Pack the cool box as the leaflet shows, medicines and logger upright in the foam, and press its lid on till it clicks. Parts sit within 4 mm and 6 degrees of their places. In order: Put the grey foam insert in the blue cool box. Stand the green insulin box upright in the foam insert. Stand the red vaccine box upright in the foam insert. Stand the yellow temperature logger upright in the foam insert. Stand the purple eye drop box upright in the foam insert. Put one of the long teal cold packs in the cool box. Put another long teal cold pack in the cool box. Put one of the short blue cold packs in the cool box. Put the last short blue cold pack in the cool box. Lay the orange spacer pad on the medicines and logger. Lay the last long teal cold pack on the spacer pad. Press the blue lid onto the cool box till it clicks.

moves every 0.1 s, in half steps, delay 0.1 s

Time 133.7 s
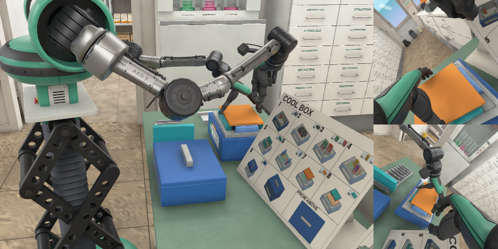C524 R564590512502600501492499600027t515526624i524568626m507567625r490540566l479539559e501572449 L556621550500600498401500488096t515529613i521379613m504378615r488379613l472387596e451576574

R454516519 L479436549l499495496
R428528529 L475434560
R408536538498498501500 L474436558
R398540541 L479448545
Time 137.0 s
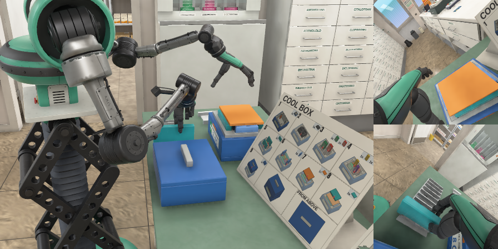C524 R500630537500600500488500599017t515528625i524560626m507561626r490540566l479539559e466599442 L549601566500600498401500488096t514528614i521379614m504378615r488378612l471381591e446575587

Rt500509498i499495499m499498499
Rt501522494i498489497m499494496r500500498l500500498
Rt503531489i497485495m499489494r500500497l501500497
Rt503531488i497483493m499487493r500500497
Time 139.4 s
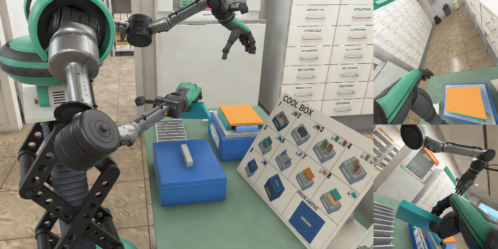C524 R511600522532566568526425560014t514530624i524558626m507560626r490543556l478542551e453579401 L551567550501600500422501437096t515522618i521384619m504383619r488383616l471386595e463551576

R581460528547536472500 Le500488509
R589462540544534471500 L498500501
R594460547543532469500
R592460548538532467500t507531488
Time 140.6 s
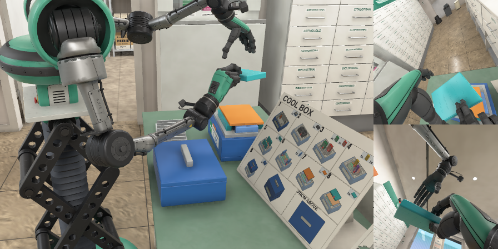C524 R548582537578501563500400501014t514530624i524558626m507559626r490543556l478542551e458602443 L551567551501600500422501438096t515522618i521384619m504384619r488383616l471386595e463549577

L501514502496500500500t500499500i500501500m500501501r500501500l500501501e497502512
L502528504490502498500e491508524
L501538506488502497500
R498496501502500499500 L500538504485502496500l501501501
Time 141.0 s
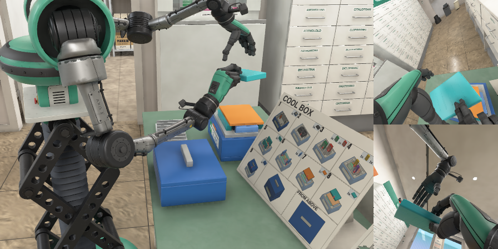C524 R548582537578501563500400501014t514530624i524558626m507559626r490543556l478542551e457602443 L551571551502600496421499438096t515521618i521385619m504384620r488384616l471387596e461551580

R498498501 L498542501
L499538498495500498500l500499500
Rt509531488i496482492 L500534496l500499500
L501530497t500498502i500502502m500503502r500502501l500504503
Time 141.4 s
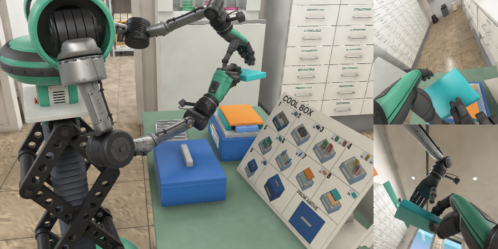C524 R548582538578500563500400501014t514530624i524558626m507559626r490543556l478542551e457602443 L551578551503599490421496439096t515521618i521385619m504384620r488384616l472387596e460556582

L501518497t500496503i500504503m500505503r500504503
L499508498i500506503m500506503l500505504
Lt500496502i500507504m500506503r500504503l500506504
Lt500495502i500506503m500505502r500505503
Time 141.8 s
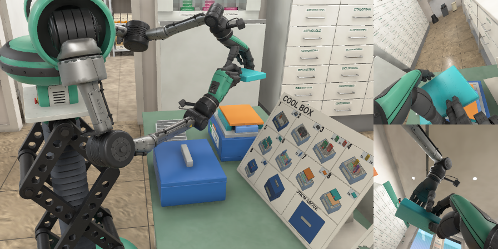C524 R548582537578500563500400501014t515529625i524558626m507559626r490543556l478542551e457602443 L552583551503599489421496439096t515518620i521389621m504389623r488387618l472394601e459558581

Lt500496502i500505502m500505501r500506502
Lt500497502i500505502m500505501r500506501l500503502
Lt500498501i500503501m500506500r500505501l500504502
Lt500496501i500498499m500505500r500506500
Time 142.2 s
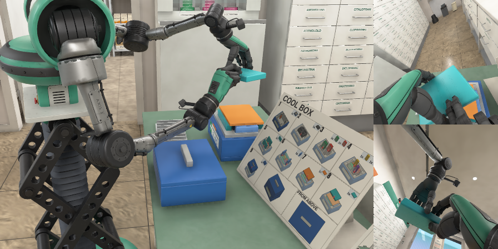C524 R548582537578500563500400501014t515529625i524558626m507559626r490543556l478542551e457602443 L552583550503599489421496439096t515513622i521395624m504396625r488394621l472399604e459558581

Lt500497501i500499500m499500500r500506500
Lt500485504i500506502m500502501
Lt500474505i500513503m500506500r500504501
Lt500466504i500518504m501510500r500506501
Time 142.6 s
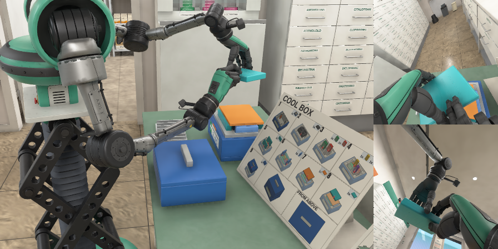C524 R548582537578501563500400501014t515529625i524558626m507559626r490543556l478542551e457602443 L552583550503599489421496439096t515512623i521395625m504398625r488399621l472402606e459558581

Rt504516496i498491497m499493497
Rt501500500i500500501m500499500 Lt500466504i500519504m500512501r500507501l500502501
R497498499t500499500i500501500m500501500
R497498497t500500499i500502500m500502500
R490498493t501500499i500503499m500503499
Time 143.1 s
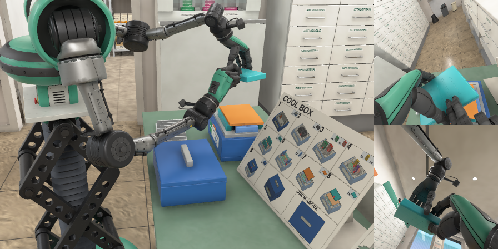C524 R548582537578500563500400501019t515525625i524558626m507559626r490543556l478542551e457602443 L552583551503599489421496439096t515511624i521397625m504399626r487399621l472404606e459558581

R483498486t501500500i500503500m500503500
R471498476t501496500i500510500m500509500r500499504l500500502 Lt500464504i499517503m501510500
R458500466t500493499i500512500m500511500l500499503
R462498456t500495499m499508500r500498507l501498506 L500508500500506500500
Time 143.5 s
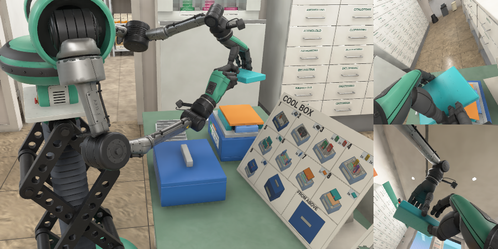C524 R545582534578500563500400500026t516523625i524563626m507564625r490542557l478542552e454602440 L552583550503599489421496439096t515511623i521398625m504400626r487400621l472404607e459558581

R482494447t499500500l500498505 L503524501503514501500
R512488431500500500500r500500503l500500503 L510552502506528499500e489512514
R539482412t500503500r500500502l500500502 L515580504509542500500
R563478412r500500502 L517598508509550500500
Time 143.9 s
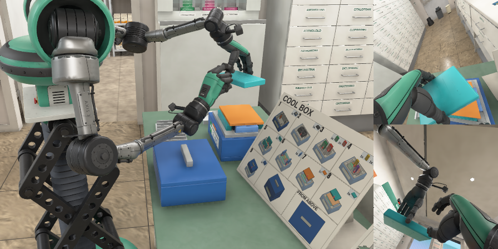C524 R541580523578500563500400501038t515520624i524573626m506572625r490541563l478539558e449600430 L553589551502600491415497448096t515511624i521398625m504400626r487400621l472404607e458559583

R582476425l500499502 L517602508511552499500t498465504
R584476448r500500501 L514588507508544498500
R568482471 L509566505505530497500
R544490486 L503540503503516497500
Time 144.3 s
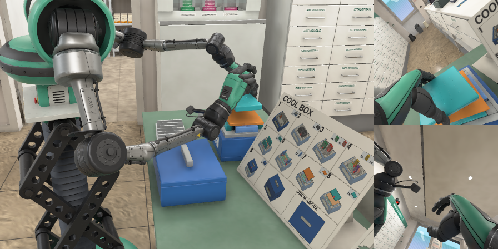C524 R557576507577500563500400500036t515521624i524573626m506572625r490541565l478539560e458594421 L556609552499600498402499480096t515511623i521398625m504399626r487400621l472404607e454565584

R520494495 L501518502
L500504500
L499498498500500500500
R500500500
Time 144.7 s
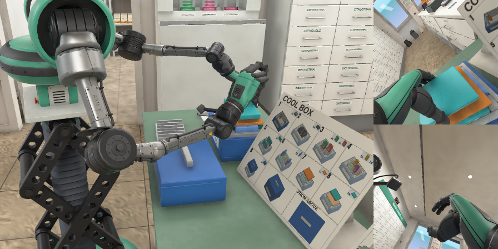C524 R563574506577500563500400501036t515521624i524573626m506572625r490541566l478539560e462593422 L557615553500600500401500487096t514511623i521398625m504399626r487400621l472404607e454567583

hold
hold
hold
hold
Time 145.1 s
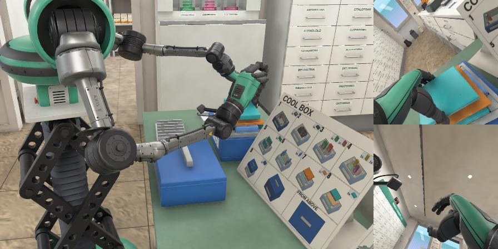C524 R563574506578500563500400501036t515521624i524573626m506572625r490541566l478539560e462593422 L557615553500600500401500487096t514511623i521398625m504399626r487400621l472404607e454567583

hold
hold
R497500499 L498496501
L498494501
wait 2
Lt499466504i500516503m500511500r501507501
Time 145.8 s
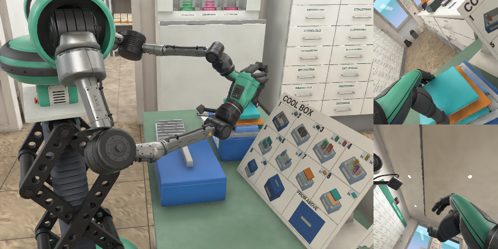C524 R563575506578500563500400501036t515521624i524573626m506572625r490541566l478539560e462593422 L556615553500600500401500487096t514511623i521398625m504399626r487400621l472404607e454567583

L500498500
L498504501493502499500
L496510502486502498500
L495512503
L497512499495500498500
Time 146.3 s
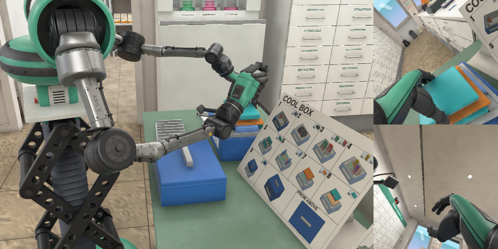C524 R563575506578500563500400501036t515521624i524573626m506572625r490541566l478539560e462593422 L556617553501600494401500488096t514511623i521398625m504400626r488400621l472404607e452569584

L500506500497500499500
L500502500
hold
hold
hold
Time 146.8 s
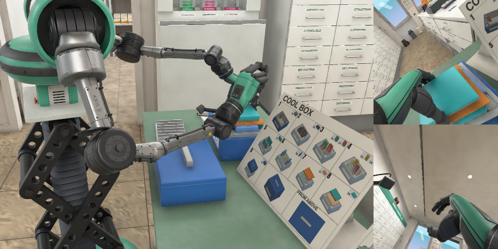C524 R562575506578500563500400501036t515521624i524573626m506572625r490541566l478539560e462593422 L556618553501600493401500488096t514511623i521398625m504400626r488400621l472404607e452569584

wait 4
R500498500
R503498497497500503500
R512500492494498507500
R518502487490498511500 Lt500466504i499515503r500508502
R526502484486498517500 L500500500
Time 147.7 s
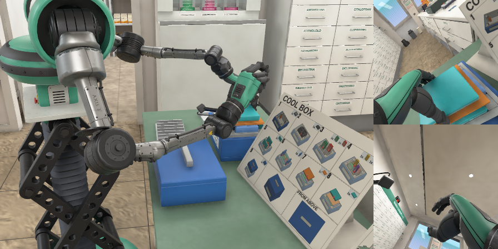C524 R564575505577504563502400503036t515521624i524573626m506572625r490541566l478539560e463592421 L556618553501600493401500488096t514511623i521398625m504400626r488400621l472404607e452569584

R529502478480496524500
R531502472478496528500 Lr501506501
R530502471473496532500
R527502468470498536500
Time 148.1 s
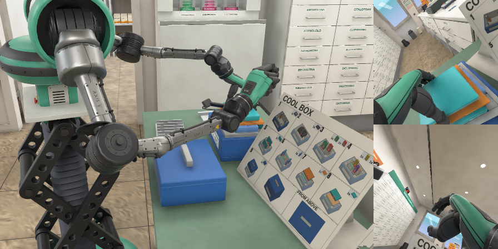C524 R570576500573524563518403516036t515521624i524573626m506572625r490541566l478539560e465586414 L556618553501600493401500488096t514511623i520398625m504399626r487400622l472404607e452569584

R519500465467498539500
R511500462465498543500
R501496460463500544500e522420452
R492486459463504544500
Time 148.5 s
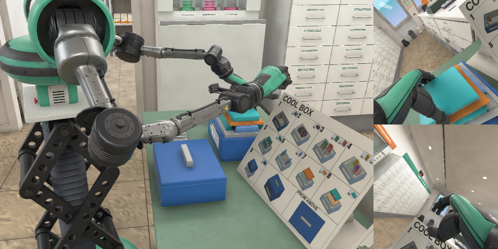C524 R574578493561557555543418537036t515521624i524573626m506572625r490541566l478539560e470573403 L556618553501600493401500488096t514511623i520398625m504399625r488399622l472404607e452569584

R483472459467506544500e514432469
R477452460473508541500e513438476
R465440463476506538500e509448482
R454436466477504535500e508454488
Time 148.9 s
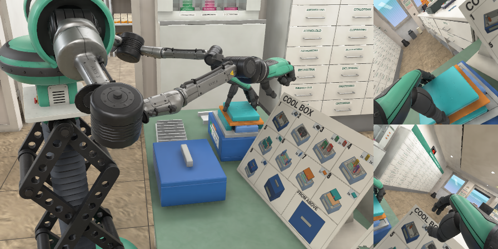C524 R570574484540584537567446551036t515521624i524573626m506572625r490541566l478539560e473559396 L556618553501600493401500488096t514511623i521398625m504399625r488399622l472404607e452569584

R444440469478504532500
R437444469477504531500e506458489
R434452471476502529500
R435456473477500526500
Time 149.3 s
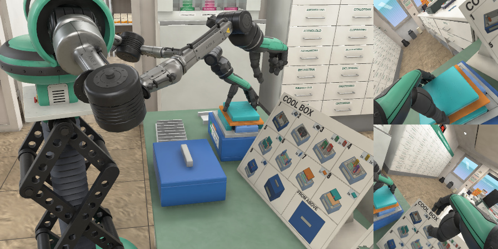C524 R558562476520596521578471556036t515521624i524573626m506572625r490541566l478539560e474550394 L556618553501600493401500488096t514511623i520398625m504399625r488399622l472404607e452569584

R440460475479500521500
R446468479482500517500
R454476482484500514500
R466482485487500510500
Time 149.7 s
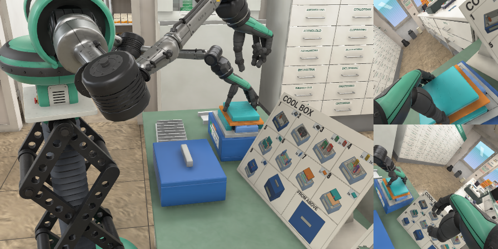C524 R544554470505600506581492558036t515521624i524573626m506572625r490541566l478539560e475544393 L556618553501600493401500488096t514511623i520398625m504399625r488399622l472404607e452569584

R480488490492500506500
R491494495
hold
Lt500467504i500515503m501511500r500506501
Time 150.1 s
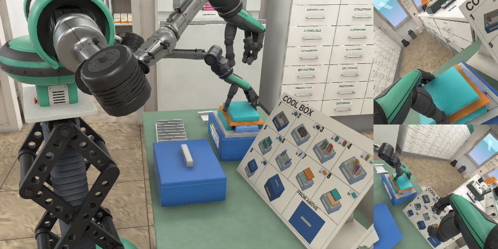C524 R539551468500600500581500558036t515521624i524573626m506572625r490541566l478539560e475542393 L556618553501600493401500488096t514511623i521398625m504399625r488399622l472404607e452569584

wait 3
Lt500477504i500510502m500508500r500505501
L500502500t500494502i500503501m500502500r500501500
Lt500501500i500499500m500499500r500499500
Lt500501500i500499500m500499500r500499500l500499499
L500500500t500501500i500499500m500498500r500498500l500498499
L498492501i500499499m500497500r500497500l500497499
